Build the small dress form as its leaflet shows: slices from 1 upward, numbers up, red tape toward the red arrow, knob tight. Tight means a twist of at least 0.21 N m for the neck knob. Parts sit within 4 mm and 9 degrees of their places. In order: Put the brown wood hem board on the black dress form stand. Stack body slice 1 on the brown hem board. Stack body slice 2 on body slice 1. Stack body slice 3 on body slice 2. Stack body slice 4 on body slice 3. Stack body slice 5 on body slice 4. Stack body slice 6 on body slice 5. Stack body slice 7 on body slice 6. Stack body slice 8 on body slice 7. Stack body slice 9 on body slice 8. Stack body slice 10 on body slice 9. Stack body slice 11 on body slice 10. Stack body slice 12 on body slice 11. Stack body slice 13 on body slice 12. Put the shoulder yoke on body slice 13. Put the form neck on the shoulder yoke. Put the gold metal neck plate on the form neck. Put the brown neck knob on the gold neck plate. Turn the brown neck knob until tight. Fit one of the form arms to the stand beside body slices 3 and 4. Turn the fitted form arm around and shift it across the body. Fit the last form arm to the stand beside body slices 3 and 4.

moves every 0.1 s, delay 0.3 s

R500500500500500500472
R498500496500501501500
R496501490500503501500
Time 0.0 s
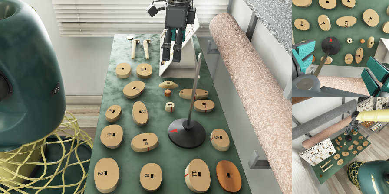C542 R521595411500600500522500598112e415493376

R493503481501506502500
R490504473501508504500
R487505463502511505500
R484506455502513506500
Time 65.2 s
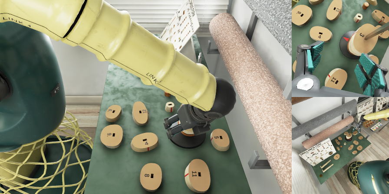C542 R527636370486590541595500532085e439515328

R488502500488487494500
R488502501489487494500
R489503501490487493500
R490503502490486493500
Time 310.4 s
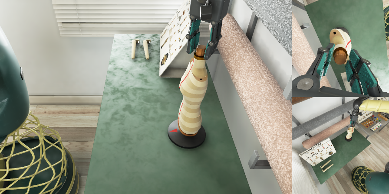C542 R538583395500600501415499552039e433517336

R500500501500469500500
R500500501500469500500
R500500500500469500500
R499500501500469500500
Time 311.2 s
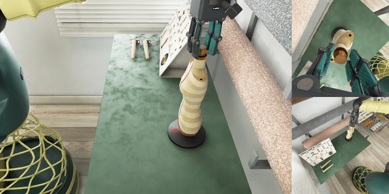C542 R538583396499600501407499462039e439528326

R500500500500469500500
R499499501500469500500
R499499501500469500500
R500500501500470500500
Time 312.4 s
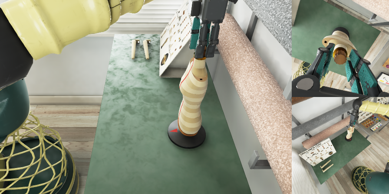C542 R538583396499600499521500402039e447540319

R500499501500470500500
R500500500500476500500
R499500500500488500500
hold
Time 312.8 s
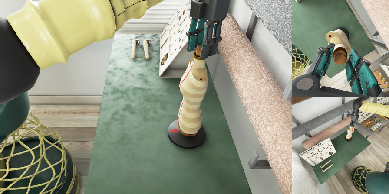C542 R538583396500600499562499422039e449544317

R500499502
hold
hold
hold
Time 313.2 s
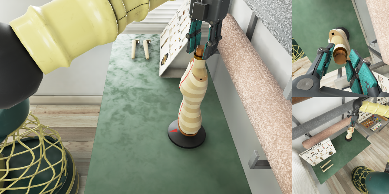C542 R538583395500600499574500433039e449546317

hold
R499500501500500500461
hold
hold
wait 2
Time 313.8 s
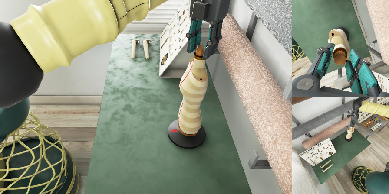C542 R538583396500600499574500433039e450545317

hold
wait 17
R500499500500509500500
R500499500500525500500
R500499500500536500500
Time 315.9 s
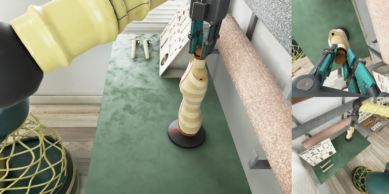C542 R538583396500600499574500433025e450545317

R499499501500540500500
R499499501500540500500
R499499501500540500500
R499499501500540500500
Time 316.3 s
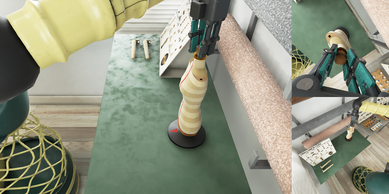C542 R538583396499600499550500413025e448543318

R499499501500540500500
R499499501500540500500
R499499500500540500500
R499499500500540500500
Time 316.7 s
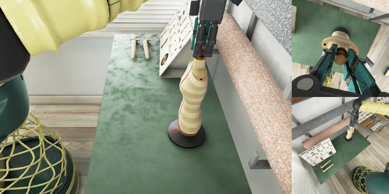C542 R538583396499600500492500400025e446538320

R499499501500539501500
R500499501500539501500
R500499501499540500500
R499499501499540500500
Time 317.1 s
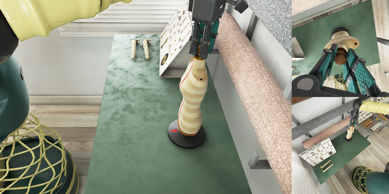C542 R538583396499600501437500422025e442533323

R499499501500540500500
R499499500500540500500
R500499500499540500500
R500499501499540500500
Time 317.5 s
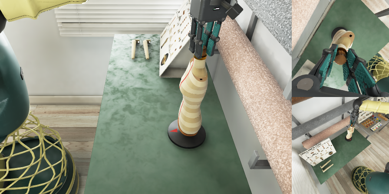C542 R538583396499600501404500471025e439527327

R500499501500540500500
R499499501500540500500
R499499500500531500500
R500499500500515500500
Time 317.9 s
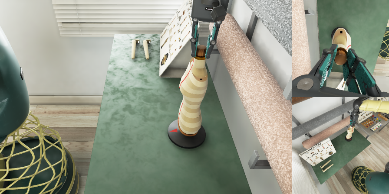C542 R538583396500600501405500530025e435520333

hold
hold
R500500500500500500514
hold
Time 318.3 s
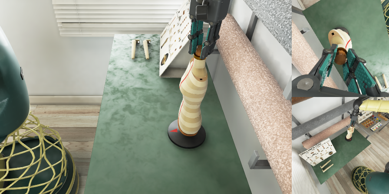C542 R538583395501600501426500567025e432515338

hold
hold
R499499501
hold
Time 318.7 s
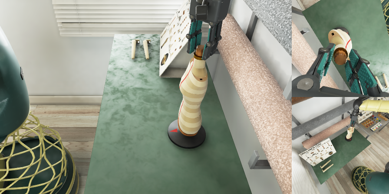C542 R538583395501600501426499567039e432515338

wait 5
R500500500500493500500
R500500500500481500500
R500500500500472500500
R500500501500469500500
R499499501500469500500
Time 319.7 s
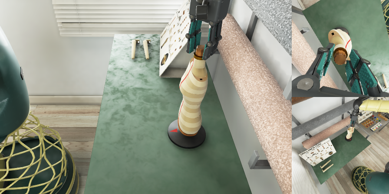C542 R538583396500600501423500564039e432515338

R499499501500469500500
R500500501500469500500
R500500501500469500500
R500500500500469500500
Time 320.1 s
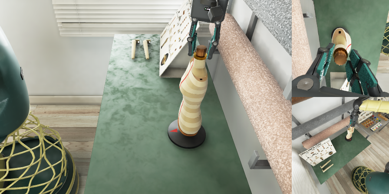C542 R538583396500600501403500526039e435520332

R499500500500469500500
R500500501500470500500
R499500501500470500500
R499499501500469500500
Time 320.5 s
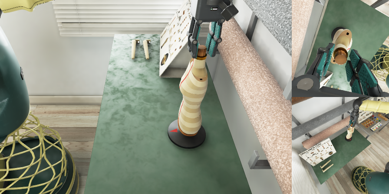C542 R538583396499600501402499479039e438526328

R499500501500469500500
R500500500500469500500
R500500501500469500500
R500499500500469500500
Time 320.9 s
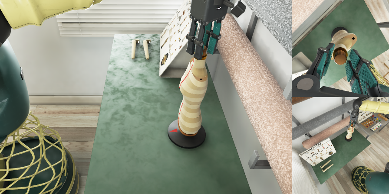C542 R538583396499600501422500438039e441531324

R499500501500469501500
R500500501500470500500
R500500500500470500500
R499499500500469500500
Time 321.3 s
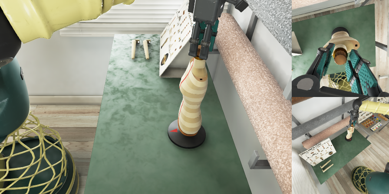C542 R538583396499600500458499409039e444535322

R499499501500469500500
R499500501500469500500
R500500500500469500500
R500500500500470500500
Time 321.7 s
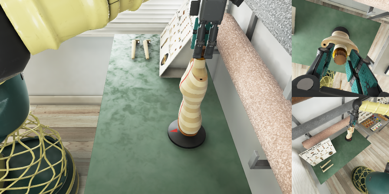C542 R538583395499600499503499400039e446539320

R499499501500470500500
R499500501500469500500
R499500501500476500500
R500500500500488500500
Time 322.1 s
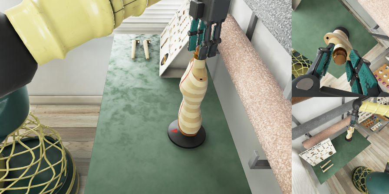C542 R538583395499600499548500412039e448543318

R500499501
R499499501
hold
hold
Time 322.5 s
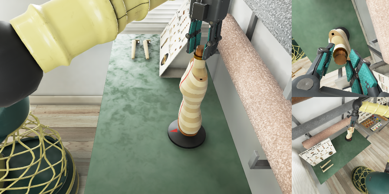C542 R538583396500600499574499433039e449545317

hold
hold
R500499500500500500461
hold
hold
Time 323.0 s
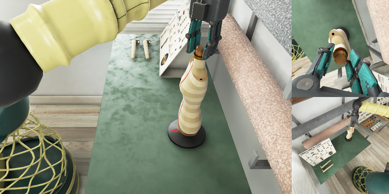C542 R538583396500600499574499433039e449545317

hold
hold
hold
hold
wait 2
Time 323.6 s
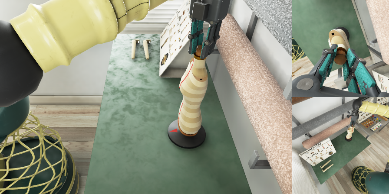C542 R538583396500600499574499433025e449545317

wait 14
R499500501500509500500
R499500501500525500500
R499500501500536500500
R499500501500540500500
R500499501500540501500
R500499501500540501500
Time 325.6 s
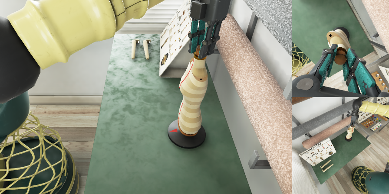C542 R538583396499600499556499417025e449544318

R499499501500540500500
R499499501499540500500
R499499501499540500500
R499499501500540500500
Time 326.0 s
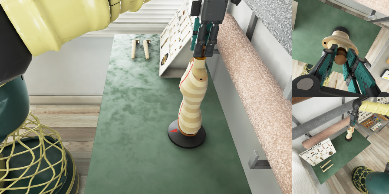C542 R538583396498600500499500400025e446539320

R499499501499540500500
R499499501499539500500
R499499501500539500500
R500499501500540500500
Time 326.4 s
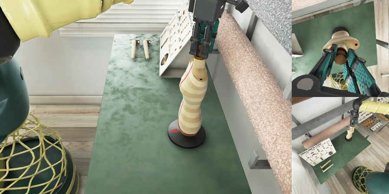C542 R538583396498600501443500418025e443534322

R500499501500540500500
R499499501499540500500
R499499501499540500500
R499499501500540500500
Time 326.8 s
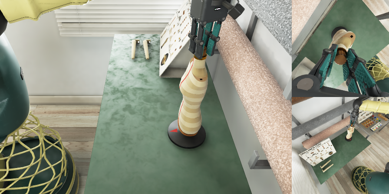C542 R538583396499600501407500464025e440528326

R500499501500540500500
R500499501500540500500
R500499501500540500500
R500499501499531500500
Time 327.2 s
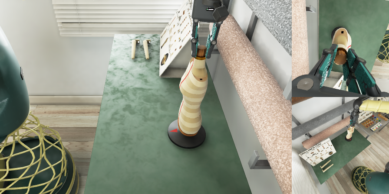C542 R538583395500600502403500523025e436521331

R500499501499515500500
hold
hold
R500499500500499500514e496494507
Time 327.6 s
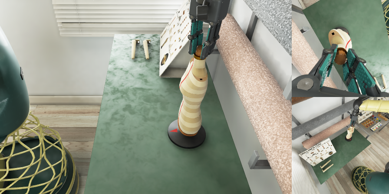C542 R538583396500600501426500567025e432515339

hold
hold
hold
hold
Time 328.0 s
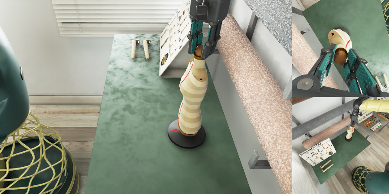C542 R538583395500600501426499567037e431513340

R499500501
hold
hold
hold
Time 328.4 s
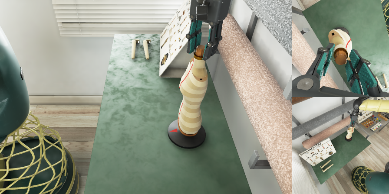C542 R538583395500600501426499567039e431513341

hold
hold
R500499501500500500461
hold
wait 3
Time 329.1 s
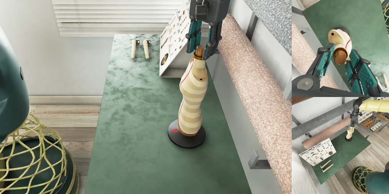C542 R538583395500600501426499567037e431513341

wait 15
R500500501500500500515
R500500501500500500514
hold
hold
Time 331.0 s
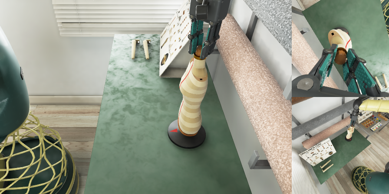C542 R538583395500600501426499567025e431513341

R499499500
hold
hold
hold
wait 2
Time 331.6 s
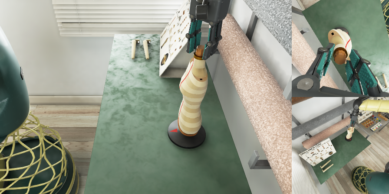C542 R538583396500600501426499567039e431513341

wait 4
R500500500500493500500
R500500500500481500500
R500500500500472500500
R500500500500469499500
R500499500500469499500
R499499500500469500500
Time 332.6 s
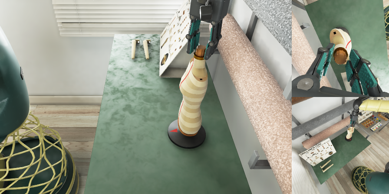C542 R538583395500600501415499552039e431514339

R499500501500469500500
R500500501500469499500
R499500500499470499500
R499499501499470500500
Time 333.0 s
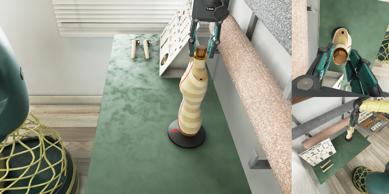C542 R538583395500600501400500508039e435520333

R500499501500469500500
R500500501500469500500
R500501500500469500500
R500500500500469499500
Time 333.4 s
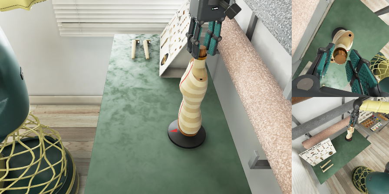C542 R538583396500600501407501463039e437525328

R499499501500469499500
R499499500500469500500
R500500501500470500500
R500500501500470500500
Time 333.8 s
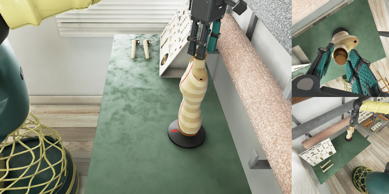C542 R538583395501600501434501425039e440530324

R499500500500469500500
R500500500500469499500
R500500500500469499500
R499499501500469500500
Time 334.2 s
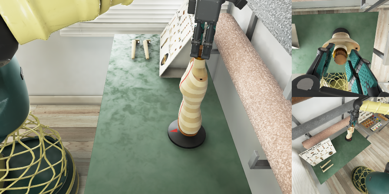C542 R538583396500600501474501403039e443534321

R499500501499469500500
R500500501500470500500
R499499501500470500500
R499499501500469499500
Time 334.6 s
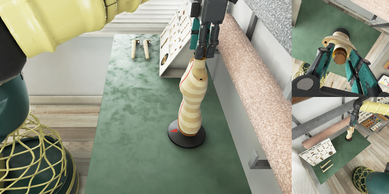C542 R538583395501600501521501402039e445539319

R499500501500469499500
R499500500500476500500
R500500500500488500500
hold
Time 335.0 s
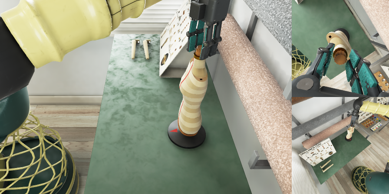C542 R538583396501600501562501422039e447543317

hold
hold
hold
hold
hold
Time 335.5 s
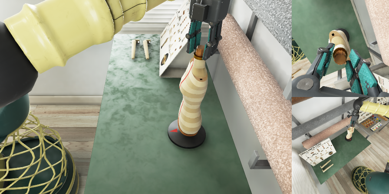C542 R538583395501600502574501433039e448544316

R500499501500500500461
hold
hold
hold
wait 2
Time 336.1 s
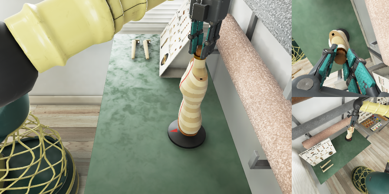C542 R538583395501600502574501433025e448544316

R499500501
hold
hold
hold
R500499501
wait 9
R499499500
hold
hold
R499499501500504500500
R499499501500510500500
R499499501500514500500
R499499501500515500500
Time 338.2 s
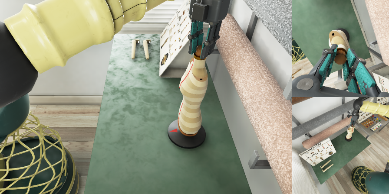C542 R538583395501600502574501433025e448544316

R499499500500515500500
R499499500500516500500
R499499500500516500500
R500499501500515501500
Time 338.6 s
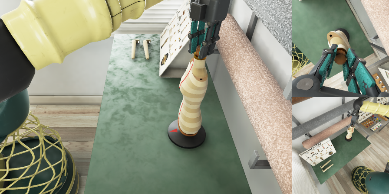C542 R538583395501600501561501421025e447543317

R500499501500515501500
R499499501500516500500
R499499501500516500500
R499499500500515500500
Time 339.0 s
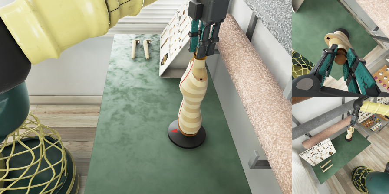C542 R538583395501600501541501409025e446541318

R500499500500515500500
R500499501500516500500
R500499501500516500500
R500499501500515500500
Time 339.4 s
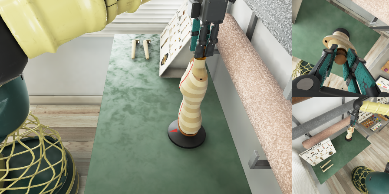C542 R538583395501600501519501402025e445539318

R500499501500515500500
R499499501500515500500
R499499500500512500500
hold
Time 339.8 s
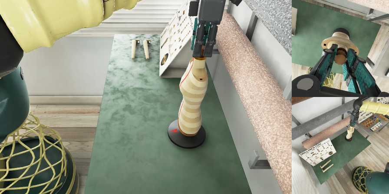C542 R538583396501600501495501400025e444537320

hold
hold
R500499501501509500500
R500499501501523500500
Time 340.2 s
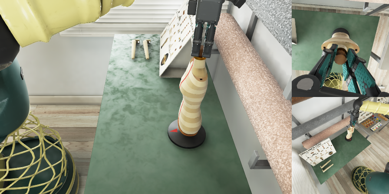C542 R538583396501600501479501402025e443535320

R500499501500533500500
R499499501500537501500
R499499501500538501500
R499499501500537501500
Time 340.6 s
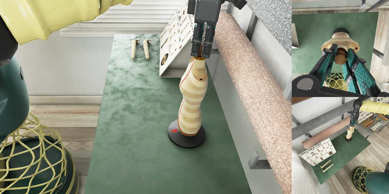C542 R538583396501600501464501407025e443534321

R500499501500537500500
R500499501500537500500
R500499501500537501500
R499499501500537501500
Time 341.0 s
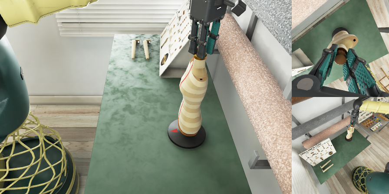C542 R538583396500600501420501440025e439528325

R499499501500537500500
R499499501500538500500
R499499501500533501500
R500499501500493500500
